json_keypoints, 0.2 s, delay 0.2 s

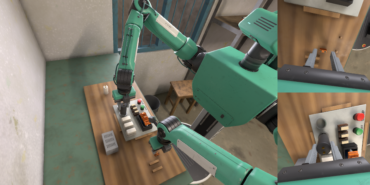R 526 -262 106, 0 0 -100, -99 14 0, 37. L 482 20 63, 0 0 -100, -99 14 0, 39. Base. Camera 764 166 725, -43 -55 -71, -85 52 11
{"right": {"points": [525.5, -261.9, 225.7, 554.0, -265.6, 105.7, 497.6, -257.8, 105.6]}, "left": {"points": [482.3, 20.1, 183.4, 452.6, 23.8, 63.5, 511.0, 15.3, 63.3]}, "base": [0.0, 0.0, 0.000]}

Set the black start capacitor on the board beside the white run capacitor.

{"right": {"points": [537.0, -315.4, 233.8, 562.4, -318.7, 113.9, 512.1, -311.7, 113.8]}, "left": {"points": [467.3, -53.5, 229.0, 437.8, -49.8, 109.1, 496.1, -58.3, 108.9]}}
